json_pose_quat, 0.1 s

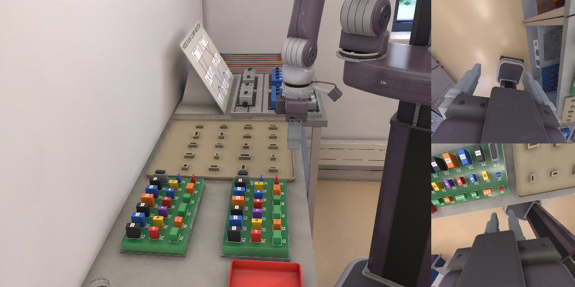R 354 -234 156, 1 -1 -100, -87 -49 0, 24. L 523 196 193, 0 0 -100, 0 -100 0, 94. Base. Camera 1205 176 644, -70 -54 -46, -59 81 -4
{"right": {"position": [0.354, -0.234, 0.156], "rotation": [0.002, 0.862, -0.506, 0.006], "gripper": 0.024}, "left": {"position": [0.523, 0.196, 0.193], "rotation": [0.001, -1.000, 0.000, 0.001], "gripper": 0.094}, "base": [0.000, 0.000, 0.000]}

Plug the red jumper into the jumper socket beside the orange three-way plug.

{"right": {"position": [0.348, -0.223, 0.166], "rotation": [0.002, 0.862, -0.506, 0.001]}}
